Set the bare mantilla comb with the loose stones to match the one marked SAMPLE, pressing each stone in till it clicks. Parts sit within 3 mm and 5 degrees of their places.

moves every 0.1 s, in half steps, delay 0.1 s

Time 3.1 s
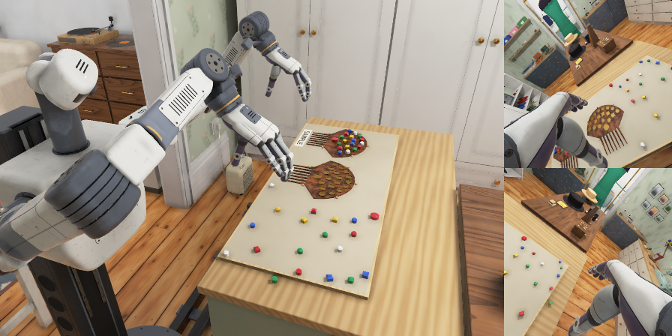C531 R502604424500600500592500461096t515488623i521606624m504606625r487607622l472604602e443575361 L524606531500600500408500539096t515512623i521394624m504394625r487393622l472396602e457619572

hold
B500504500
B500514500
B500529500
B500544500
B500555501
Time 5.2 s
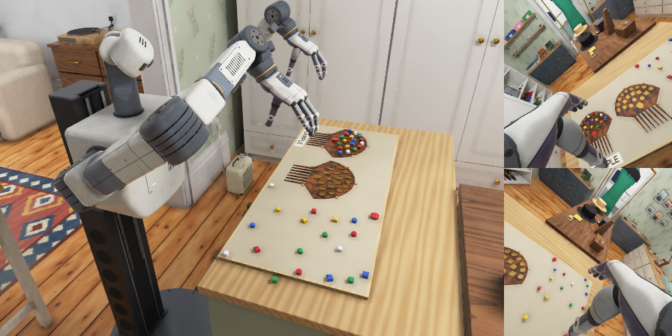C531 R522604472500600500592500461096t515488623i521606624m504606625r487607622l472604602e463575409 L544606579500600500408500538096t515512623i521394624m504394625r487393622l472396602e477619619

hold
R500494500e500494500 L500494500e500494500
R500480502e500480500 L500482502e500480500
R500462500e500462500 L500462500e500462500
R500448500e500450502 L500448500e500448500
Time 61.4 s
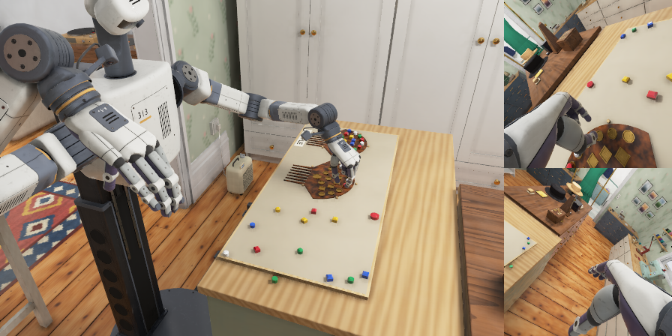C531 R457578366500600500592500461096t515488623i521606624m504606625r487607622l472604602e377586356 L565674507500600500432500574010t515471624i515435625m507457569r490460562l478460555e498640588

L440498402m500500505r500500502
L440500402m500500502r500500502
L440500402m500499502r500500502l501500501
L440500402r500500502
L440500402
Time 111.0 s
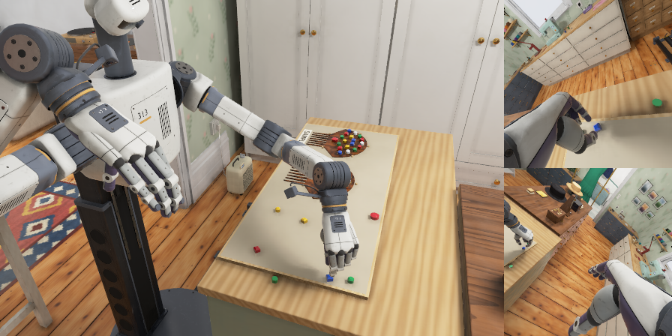C531 R457578366500600500592500461096t515488623i521606624m504606625r487607622l472604602e378586356 L542676420499600500493500600010t515471624i515435625m506456575r490460566l478461559e512638519

hold
hold
hold
L500512500
L500522498
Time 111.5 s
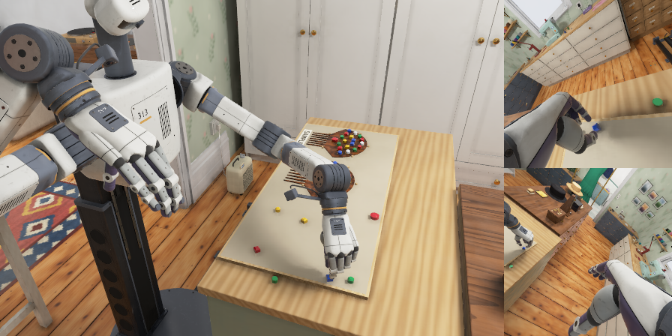C531 R457578366500600500592500461096t515488623i521606624m504606625r487607622l472604602e377586356 L542678420500600500493500600010t515471624i515435625m506456575r490460566l478461559e511638519

L500528498
L500522498t500496500i500505500
L502516500
Li500505500
Lt500497500i500505500
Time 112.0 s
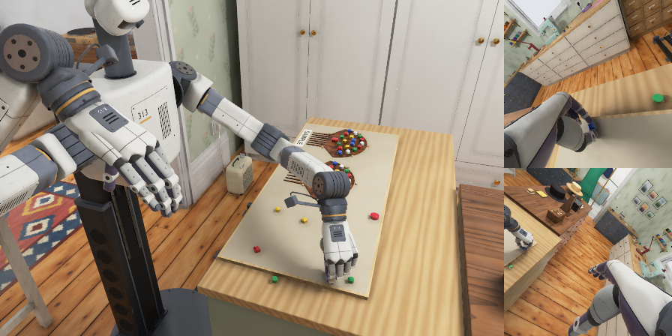C531 R457578366500600500592500461096t515488623i521606624m504606625r487607622l472604602e377586356 L542682420500600500493500600005t515468624i515439626m506456575r490460566l478461559e510640519

L500502500t500499500i500503499
Lt501494498i501508497m500500498r500500498l501500499
Lt501488496i502512495m500500497r500500497l501500497
Lt502487496i502512496m500500497r500500497
L500492500t501487496i502512496m500500497r500500497l501500497
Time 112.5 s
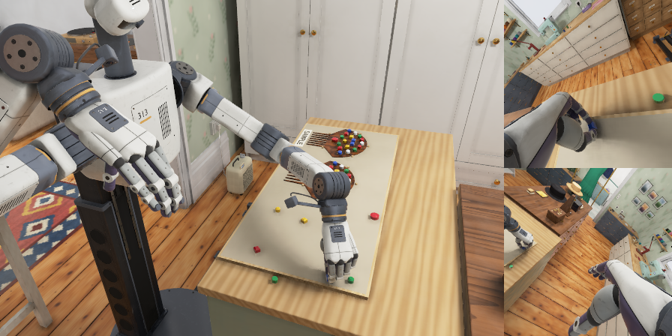C531 R457578366500600500592500461096t515488623i521606624m504606625r487607622l472604602e377586356 L542682420500600500493500600003t515467624i516442625m506456572r490460564l479461557e510640519

L500480500m500500497r500500497
L502466510500496498500m500500497r500500497l501499498
L505462528500488500500t502487496m500500497r500500497l500500498
L512466554500478500500e516498559
L517474579500472500500m500500497r500499497l500500498
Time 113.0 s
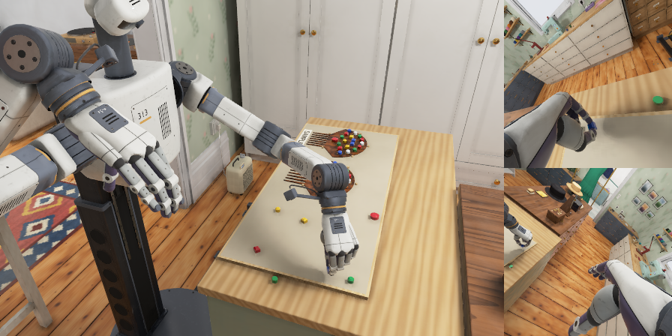C531 R457578366500600500592500461096t515488623i521606624m504606625r487607622l472604602e377586356 L543675426500600500484500599003t515466624i516442625m507456567r490460559l479461554e512639524

L524486599500470500500
L527492613500468500500m500500497l500499499
L527498621500468502500m500500497r500499498l500499499
L527500621500468502500
L529502621500468502500
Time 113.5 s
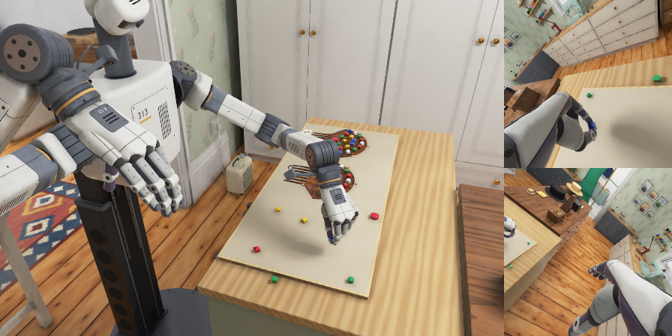C531 R457578366500600500592500461096t515488623i521606624m504606625r487607622l472604602e377586356 L549673450500600499462501592003t515466624i516442625m507456563r490458556l478460551e512642548

L529502621502468500500m500499499r499498499l500499499
L527500621502468500500
L527500623502468500500
L527500621500468500500
L529500623500468500500e472478593
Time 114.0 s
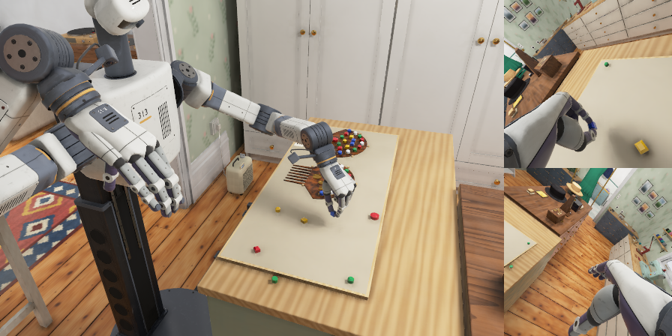C531 R457578366500600500592500461096t515488623i521606624m504606625r487607622l472604602e377586356 L555674479500600500439501579003t515466624i516442625m507455562r490457556l478459551e507642571

L529500623500468500500
L529500621500468502500
L527502619502468502500
L529500621502466500500
L527502615500468500500
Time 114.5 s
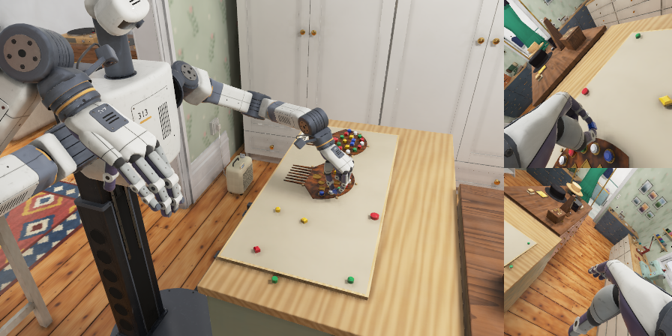C531 R457578366500600500592500461096t515488623i521606624m504606625r487607622l472604602e377586356 L563674510500600500419500558003t515466624i516442625m507455562r490457556l478459551e499635591

L526506607500468500500
L520514587500470500500
L515520561502472500500
L507524536500478500500
L505522516
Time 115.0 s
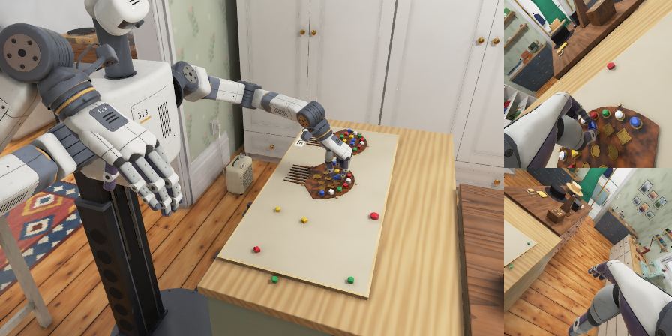C531 R457578366500600500592500461096t515488623i521606624m504606625r487607622l472604602e377586356 L566677525500600500409500541003t515466624i516442625m507455562r490457556l478459551e492631601

L502516504
L500508500502500500500
hold
hold
hold
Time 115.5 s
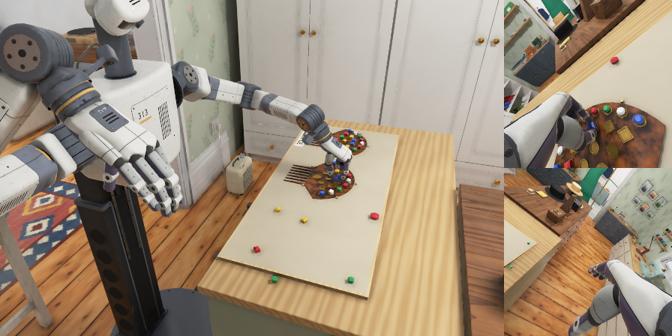C531 R457578366500600500592500461096t515488623i521606624m504606625r487607622l472604602e377586356 L567679526500600500408500539003t515466624i516442625m507455562r490457556l478459551e492632601

hold
L500504498500498500500
L502510498500494500500
L502514500
L502512500
L500510500
L500510500
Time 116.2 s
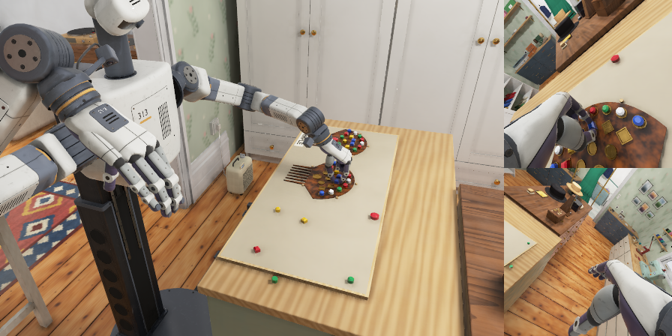C531 R457578366500600500592500461096t515488623i521606624m504606625r487607622l472604602e377586356 L567681526500600500407500536003t515466624i516442625m507455562r490457556l478459551e492633600

hold
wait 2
L500504500t502490497i502509497
L500498500t501497499i501503499
L500484500t500501500i500499500
L498470498t500503500i499497500
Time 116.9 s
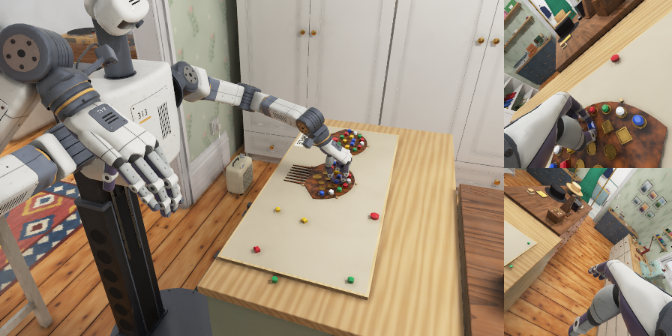C531 R457578366500600500592500461096t515488623i521606624m504606625r487607622l472604602e377586356 L567681526500600500407500536005t515467624i516440625m507455562r490457556l478459551e492633600

L489464486500508500500t500503500
L477468469500514500500t500502500i499496500m500501503r500502502l500501501
L464478445500522500500t500501500m500500504r500501504l500501503
L451484426500524500500t500501500i500498500m500501505r500502507l501502506
L440494414500526500500i500499500m500503505e517516473
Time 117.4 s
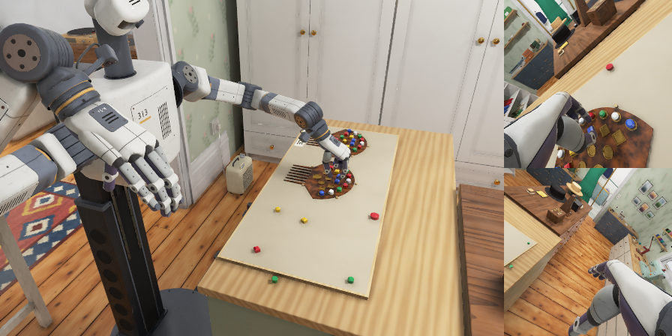C531 R457578366500600500592500461096t515488623i521606624m504606625r487607622l472604602e377586356 L562674519500600500411500545009t515470624i515436625m507455566r490458559l478460553e494633598

L436496407500526500500t500501501m499502505r500500504
L432500403500528502500m499500503r500500502l500500502
L432500399500528502500m500500502r500500502
L432500399500528500500m500500502l501500502
L434500403498526500500m500500502r500500502l501500502
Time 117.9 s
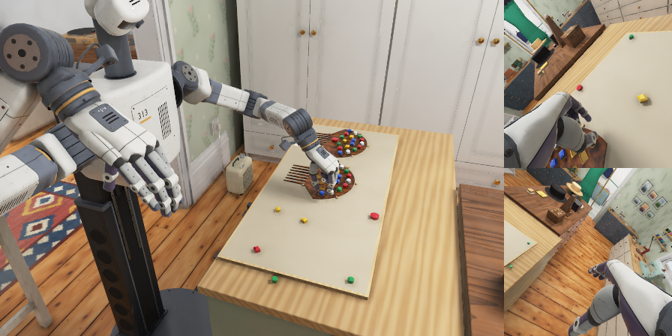C531 R457578366500600500592500461096t515488623i521606624m504606625r487607622l472604602e378586356 L547674497500600501423500563009t515471625i515435625m506458571r490459564l478461558e499639587

L438502410498526500500r500501501
L445504422500526500500m500499502r500501501
L460508442500524500500
L472512459500522500500
L487514481
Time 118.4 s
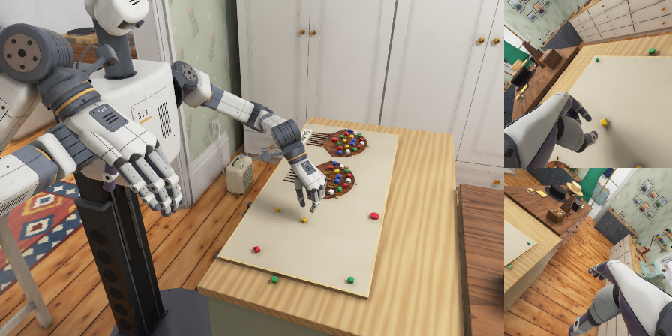C531 R457578366500600500592500461096t515488623i521606624m504606625r487607622l472604602e378586356 L534675478500600500439500579010t515471625i515435625m506457574r490460566l479461560e502645577

L494514492
L498510500
hold
hold
hold
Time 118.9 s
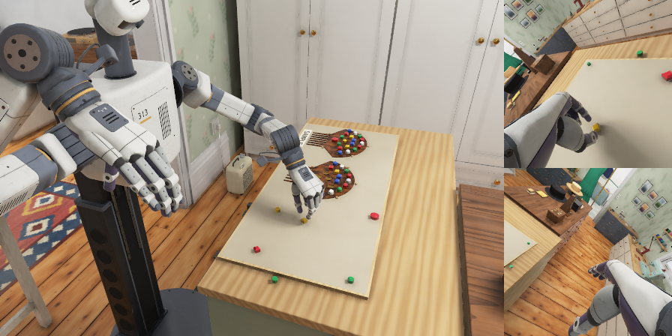C531 R457578366500600500592500461096t515488623i521606624m504606625r487607622l472604602e378586356 L533677477500600500440500580010t515471625i515435625m506457574r490460566l479461560e501646576

L500512500500502500500
L500522498
L500528500
L500522498t500494500i500504500
L500516500
Lt500494500i500505500
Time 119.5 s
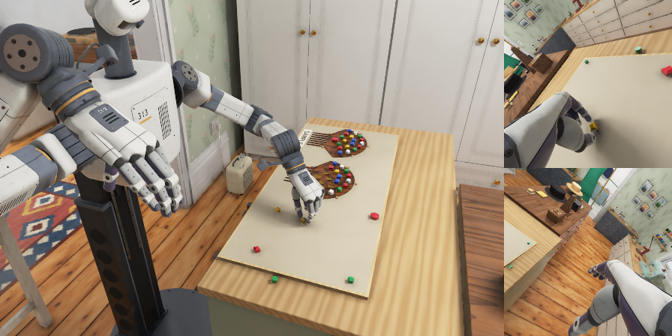C531 R457578366500600500592500461096t515488623i521606624m504606625r487607622l472604602e378586356 L533682477500600500441500581004t515467625i515438625m506457574r490460566l479461560e500647576

L500504500t500494500i500505500
Lt501495498i501504499
Lt501490496i501508497m500500498r500500498l500500498
Lt502486495i502513495m500500497r500500497l501500497
Li502513495m500500497r500500497
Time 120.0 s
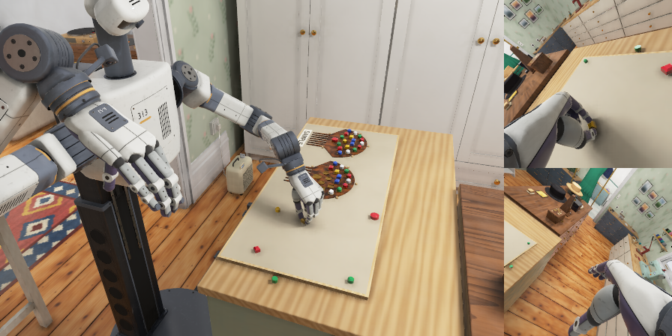C531 R457578366500600500592500461096t515488623i521606624m504606625r487607622l472604602e378586356 L533682477500600500441500581002t515465624i515440625m506456573r490460565l479461559e500647576

L500494500t501486495i502514495m500500497r500500497l501499497
L500480500m500500497r500500497
L504466506500498500500t502485495i502513496m500500497r500500497l500500498
L513460519500490500500m500500497r500500497l500500498
L524466539500484500500
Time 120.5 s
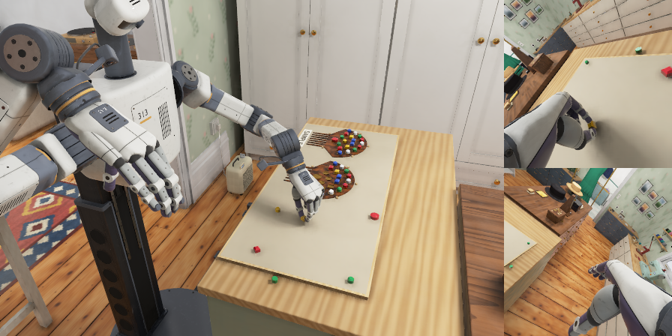C531 R457578366500600500592500461096t515488623i521606624m504606625r487607622l472604602e378586356 L533678477500600500440500580001t515465624i516440625m507456568r490460560l479461555e501646577

L536474557500478500500t502486495m500500497r500499497l500499498
L545486572500476500500
L551492582500474500500m500500497l500499498
L556498588500474500500e482464559
L556500588500474500500t502487496m500499498r500499499l500499499
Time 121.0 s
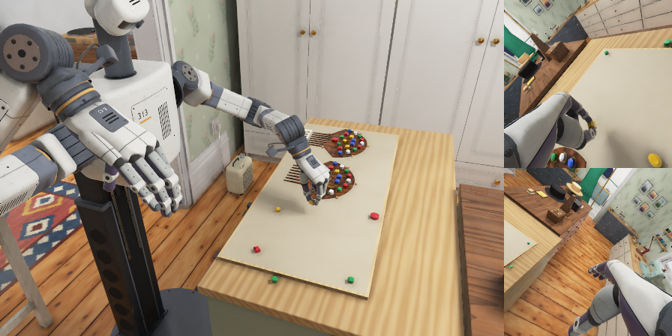C531 R457578366500600500592500461096t515488623i521606624m504606625r487607622l472604602e377586356 L543674493500600500427500568001t515464624i515439625m507456564r490459557l478459552e498640588

L556500588500474500500
L556500588500474500500
L553502584500474500500i502514495r500498499
L547508576500474500500
L539514562500474500500
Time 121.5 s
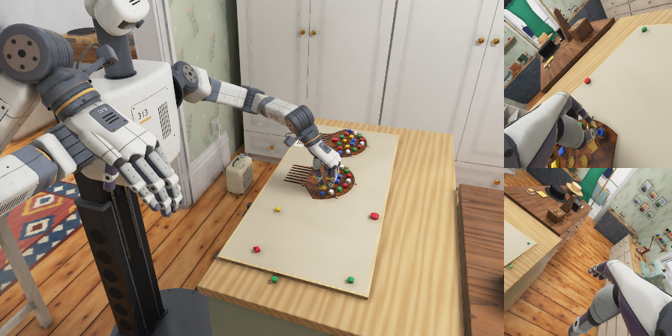C531 R457578366500600500592500461096t515488623i521606624m504606625r487607622l472604602e377586356 L556674513500600500414500551002t515464624i516440625m507455563r490457556l478458551e493633598

L528518545502478500500
L517522525502484500500
L508522512
L502518502
hold
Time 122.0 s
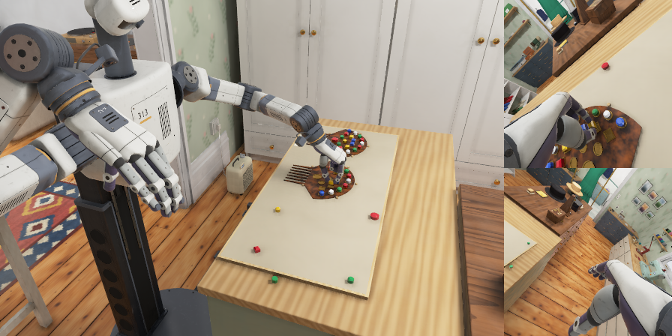C531 R457578366500600500592500461096t515488623i521606624m504606625r487607622l472604602e377586356 L561678521500600500408500539002t515465624i516440625m507455563r490457556l478458551e492633600

hold
hold
L498502500500498500500
L498504500
L498506500500498500500
L498506500
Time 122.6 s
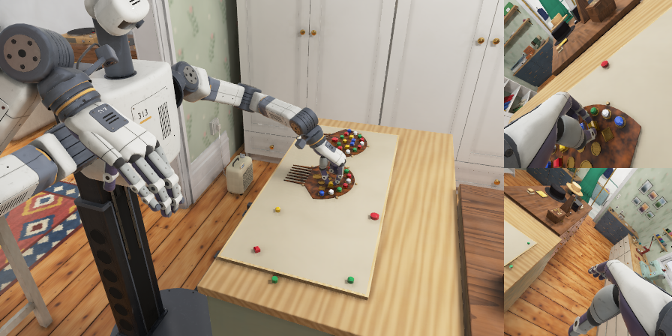C531 R457578366500600500592500461096t515488623i521606624m504606625r487607622l472604602e378586356 L560679521500600500408500538002t515465624i516440625m507455563r490457556l478458551e492633599

L500508500
L500510500
L500510500
L500510500
hold
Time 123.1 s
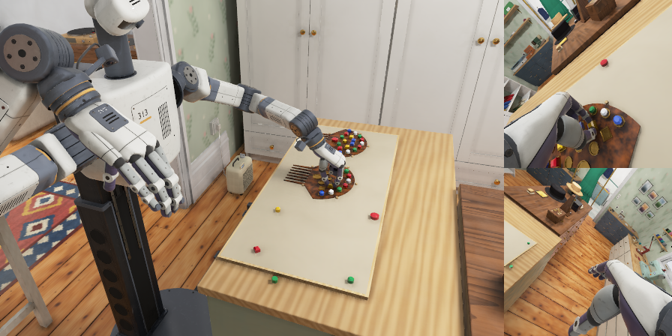C531 R457578366500600500592500461096t515488623i521606624m504606625r487607622l472604602e378586356 L560681521500600500408500538002t515465624i516440625m507455563r490457556l478458551e491634599

L500508500
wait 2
L498504500t501493498i501507498
L498498500t500499500i500500501
L498484500t500502500i500498500
L498470498t500504500i500497499
L489464486500506500500t500504500i500497499
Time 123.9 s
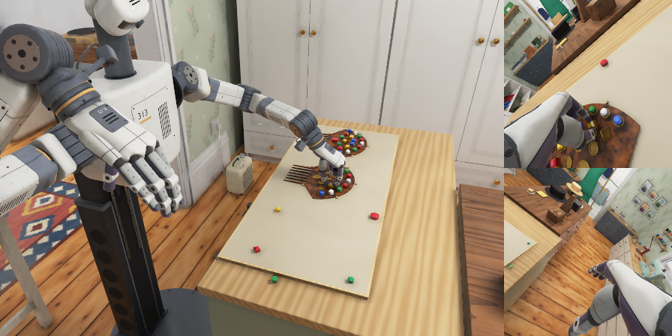C531 R457578366500600500592500461096t515488623i521606624m504606625r487607622l472604602e378586356 L560679521500600500408500538005t515467624i516438625m507455563r490457556l478458551e492633600

L475468471500514500500t500504500i499498500m500500502r500501502l500501501
L456478450500520500500m500503504r500504503l501503503
L441486430500524500500m500500505r500501505l501502505
L431492417500526500500m500500504r500501504
L422496409500526500500m500500503r499499505l500500502
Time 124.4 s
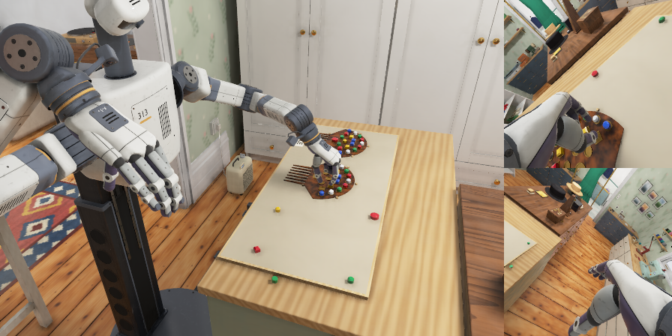C531 R457578366500600500592500461096t515488623i521606624m504606625r487607622l472604602e378586356 L550674509500600500414500552009t515470624i515435625m507456568r490459561l479461555e494635596

L418498405498526500500m499499504l500500502
L418500405498526500500m499499504r500500502e520532447
L420500407500526502500r500500502l500500502
L420500405500526502500m500500502
L420502405500526500500m500500502r500500501l501500502
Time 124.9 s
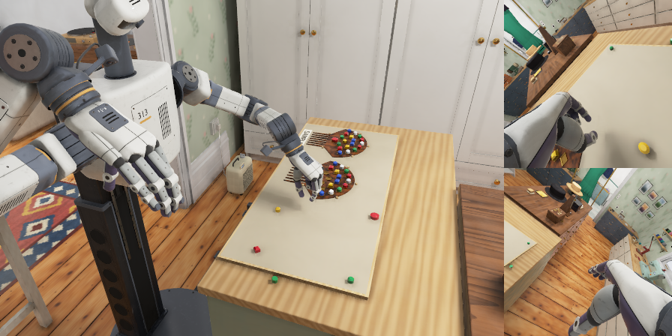C531 R457578366500600500592500461096t515488623i521606624m504606625r487607622l472604602e377586356 L533673489500600500426500567010t515470624i515435625m506456572r490459565l478461558e498644583

L420500405500526500500r500501501
L420500407500526500500m500500501
L418500407500526500500
L418500407500526500500
L420500407500526500500
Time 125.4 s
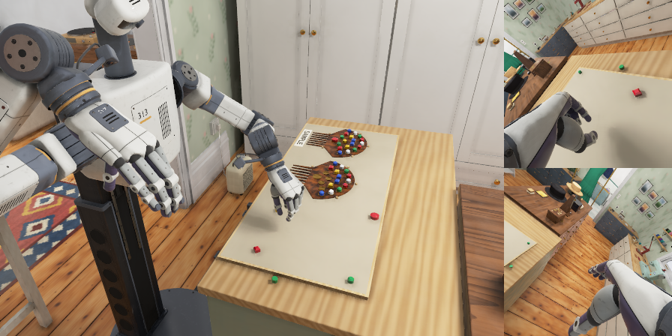C531 R457578366500600500592500461096t515488623i521606624m504606625r487607622l472604602e377586356 L514674467500600500441500581009t515470624i515435625m506456574r490460566l479461559e501652564

L428502413500524500500
L435504425498524500500
L452508444498524500500
L466510463500520502500
L483514481500512502500
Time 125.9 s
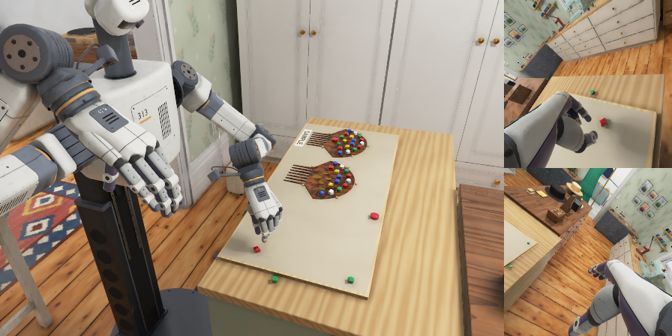C531 R457578366500600500592500461096t515488623i521606624m504606625r487607622l472604602e377586356 L499675449501600500459500591009t515470624i515435625m506456574r490460566l479461560e501656548

L494514492
hold
hold
L500502500
hold
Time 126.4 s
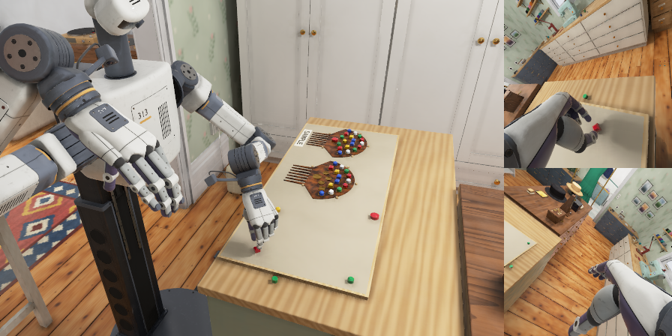C531 R457578366500600500592500461096t515488623i521606624m504606625r487607622l472604602e377586356 L497677448500600500462500592009t515470624i515435625m506456574r490460566l479461560e501656548

hold
L502512500500502500500e502496506
L502522500
L502528500
L500522500t500495500i500505500
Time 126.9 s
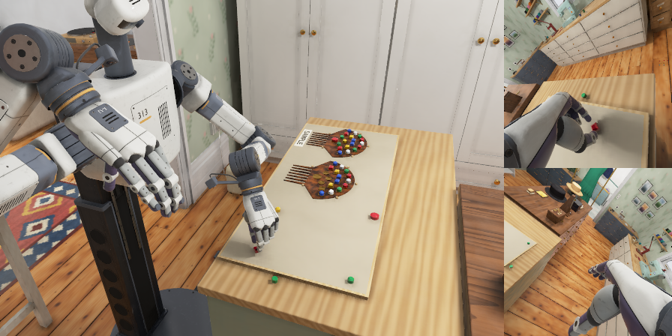C531 R457578366500600500592500461096t515488623i521606624m504606625r487607622l472604602e377586356 L497680448500600500463500593009t515470624i515435625m506456574r490460566l479461560e501656549

L500514500
L500508500t500495500i500505500
Lt500501500i500504500
Lt501495498i501505498
Lt502489496i502510496m500500497r500500497l500500498
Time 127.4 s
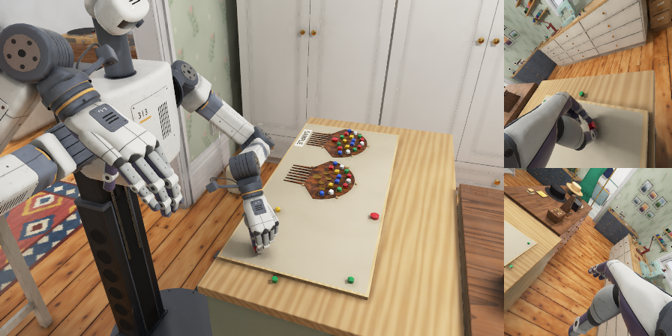C531 R457578366500600500592500461096t515488623i521606624m504606625r487607622l472604602e377586356 L497682447500600500463500593004t515468624i516441626m506456574r490460566l479461560e500657549

Lt502485495i502513495
Lm500500497r500500497l501500497
L500492500m500500497r500500497
L500480500m500500497l501499497
L506468506500496500500m500500497r500500497
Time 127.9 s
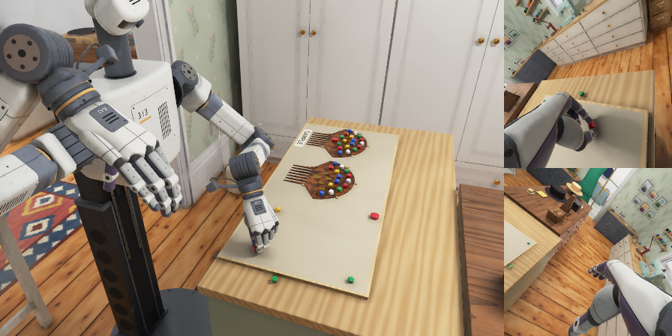C531 R457578366500600500592500461096t515488623i521606624m504606625r487607622l472604602e377586356 L497681448500600500463500593002t515466624i516441625m506456569r490460561l479461556e500657549

L515462519500490500500
L532464539500482498500m500500497r500499497l500500498
L544474558500478500500
L557484574500476500500
L566494585500474500500t501487496m500500497r500499498l500499498
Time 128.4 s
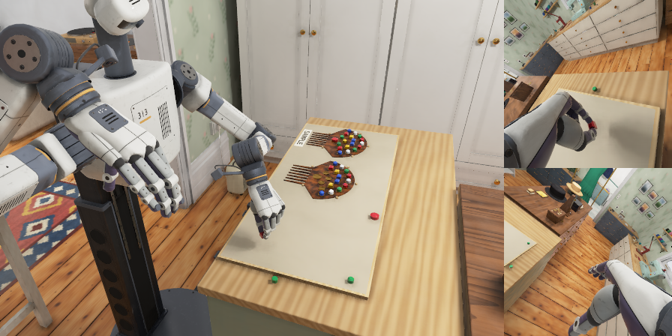C531 R457578366500600500592500461096t515488623i521606624m504606625r487607622l472604602e377586356 L505674457500600500451500587002t515466624i516441625m506455566r490459558l479460553e502654557

L572498591500474500500
L572500591500476500500
L572500591502476500500r499499499l500499499
L570500589502476500500e489462583
L572500591502474500500
